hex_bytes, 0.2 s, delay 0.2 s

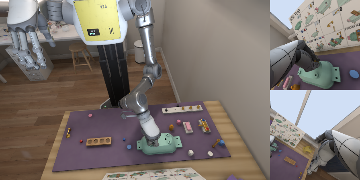R -278 212 375, 0 100 0, 6 0 -100, 104, tips 9 -10 133, 25 112 135, 7 113 135, -11 113 131. L 40 687 295, 4 100 -7, -55 8 83, 3, tips 17 -38 134, 26 -54 136, 6 -60 135, -11 -46 60. Base. Camera 780, -4 72 69, 100 5 0

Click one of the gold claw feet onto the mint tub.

8008008008008008000008008008008008008008008008008008008007FE7FE7ED800800800FFF800800800800800800800800800800800800800800800
